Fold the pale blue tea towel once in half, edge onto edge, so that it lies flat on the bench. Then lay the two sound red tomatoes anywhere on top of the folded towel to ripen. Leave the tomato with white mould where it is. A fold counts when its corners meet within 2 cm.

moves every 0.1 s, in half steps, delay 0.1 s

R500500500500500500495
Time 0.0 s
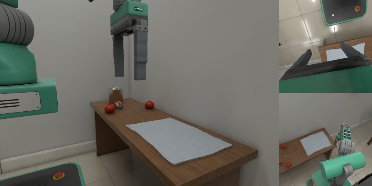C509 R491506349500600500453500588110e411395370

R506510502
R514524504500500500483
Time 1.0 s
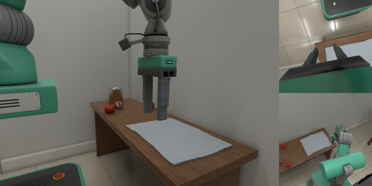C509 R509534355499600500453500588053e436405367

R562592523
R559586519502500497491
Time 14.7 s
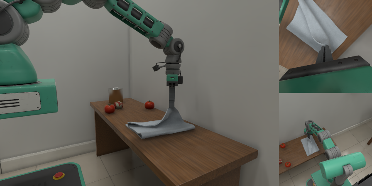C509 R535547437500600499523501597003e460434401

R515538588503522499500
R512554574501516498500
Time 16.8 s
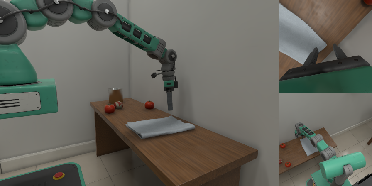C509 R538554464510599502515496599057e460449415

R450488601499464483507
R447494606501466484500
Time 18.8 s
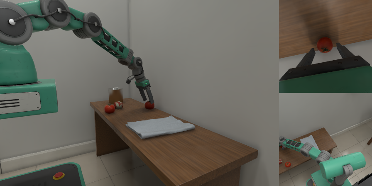C509 R513558516533593517453500588083e441455436

R510542504
R508534505
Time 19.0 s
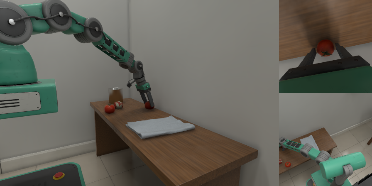C509 R514565516533593517453500588075e441460437

R507518504
hold
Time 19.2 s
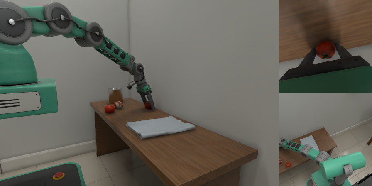C509 R514567516533593517453501588075e442464437

hold
R500500500503500499486
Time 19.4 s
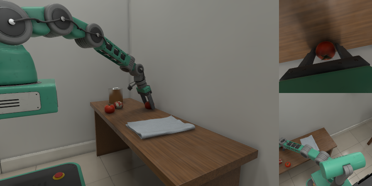C509 R515568516533593517453500588075e442466437

hold
R500498500500500500500
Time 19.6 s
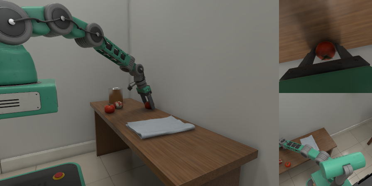C509 R515568516533593518453500588075e442465437

hold
R500500500
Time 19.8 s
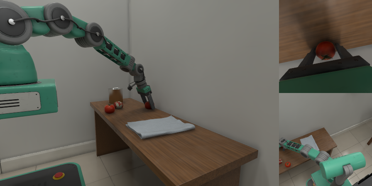C509 R515568516533593518453500588073e442465437

hold
hold
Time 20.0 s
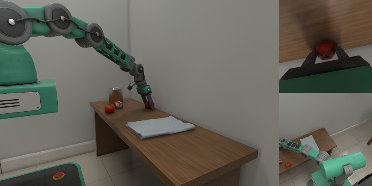C509 R515568516533593517453500588063e442465437

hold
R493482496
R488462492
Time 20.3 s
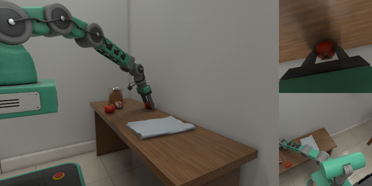C509 R515568516533593517453500588063e442465437

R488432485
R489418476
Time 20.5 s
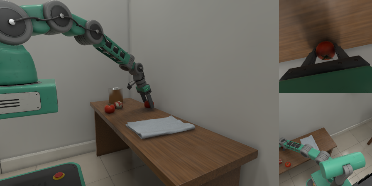C509 R514565516533593518453500588065e441461437

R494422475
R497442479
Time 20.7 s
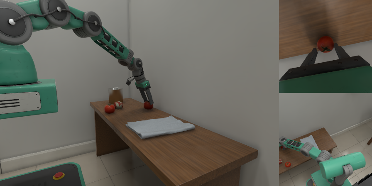C509 R513557514533593518453500588066e441452435

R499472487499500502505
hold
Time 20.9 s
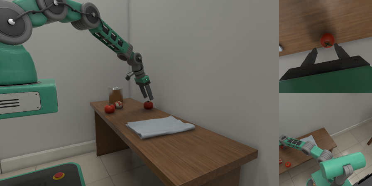C509 R512552512533593518453500588066e440446433

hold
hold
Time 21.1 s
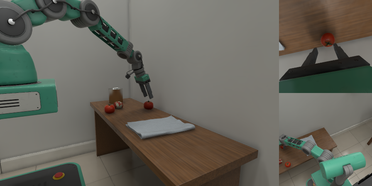C509 R512549511533593518453500588061e440444433

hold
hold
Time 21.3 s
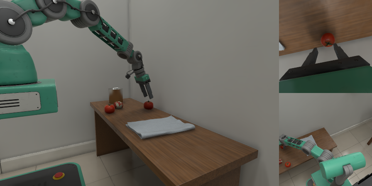C509 R512549511533593518453500588061e440444433

R500500500500500500525
hold
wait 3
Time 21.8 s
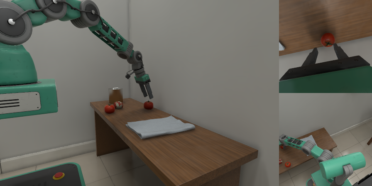C509 R512549511533593518453500588064e440445433

hold
hold
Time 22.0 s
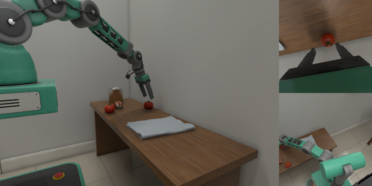C509 R512549511533593518453500588082e440445433

hold
R499500502
R492506509
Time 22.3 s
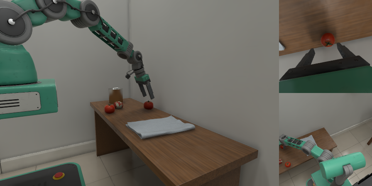C509 R512549511533593518453500588086e440445433

R485514519
R490540520500502500497
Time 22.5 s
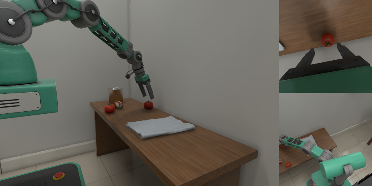C509 R512550512533593518453500588086e440445433

R499562513
R507574507
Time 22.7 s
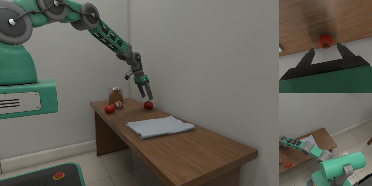C509 R510552514533593517453500588086e439448435

R512558508501498498500
R512546508
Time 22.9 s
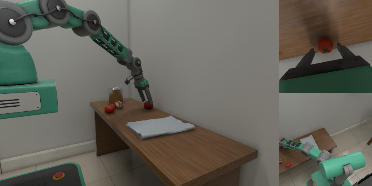C509 R511560514533593517454500589086e440454436

R510538506
R507522504
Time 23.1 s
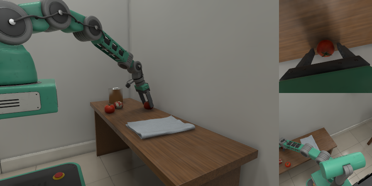C509 R512564515533593517453500588086e441459437

R503510499500500500489
hold
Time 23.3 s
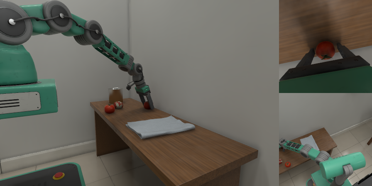C509 R513568516533593517453500588086e441463437

R500502500500500500482
hold
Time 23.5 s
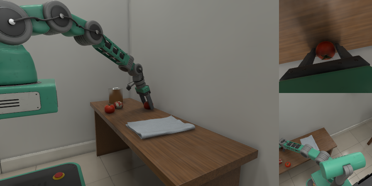C509 R513568515533593517453500588075e441463437

hold
hold
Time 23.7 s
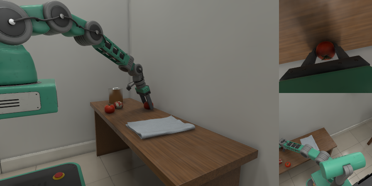C509 R513568516533593517453500588063e441463437

hold
hold
R493482496
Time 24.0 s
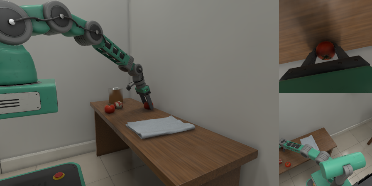C509 R513568516533593517453500588063e441463437

R488460492
R488430485
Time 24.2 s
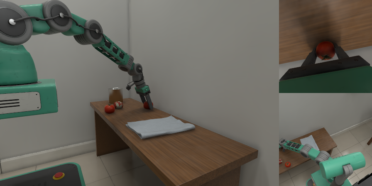C509 R512566515533593517453500588063e441462437

R491416477
R494422475
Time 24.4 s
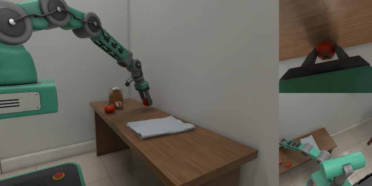C509 R511559514533593518453500588063e440455436

R498442480
R500470488
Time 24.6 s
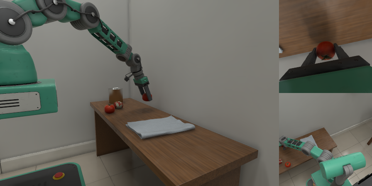C509 R510552511533593518453500588063e439446434

hold
hold
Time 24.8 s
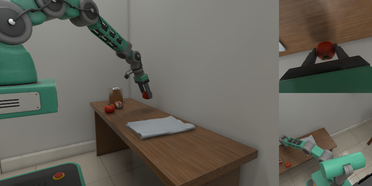C509 R510549510533593518453500588063e439443432

R500498500
hold
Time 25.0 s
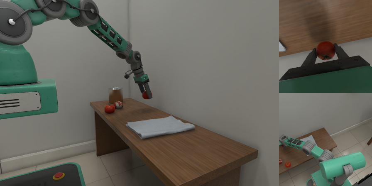C509 R511549510533593517453500588063e439443432

R504498490
R508500472
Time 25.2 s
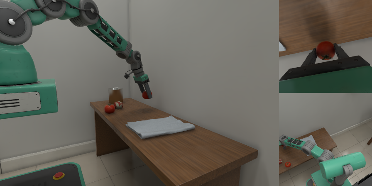C509 R510549510533593517453500588063e439443432

R517502447
R525502419
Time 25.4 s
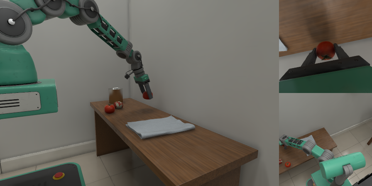C509 R511549507533593517453500588063e439442431

R533504400
R535502389
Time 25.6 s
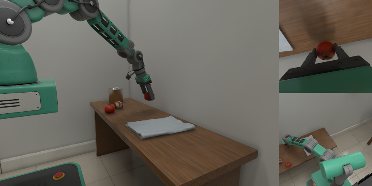C509 R514550498533593517453500588063e440438428

R534504387
R535504385
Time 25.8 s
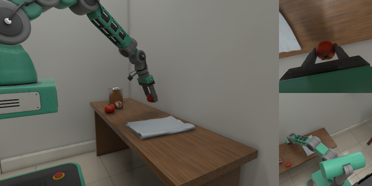C509 R518550487533593518453500588063e442434423

R535504385
R536504383
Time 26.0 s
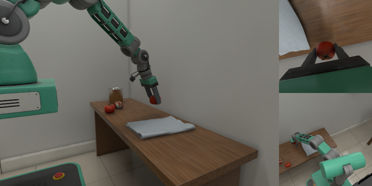C509 R522551476533593518453500588063e444430417

R535504385
R535506385
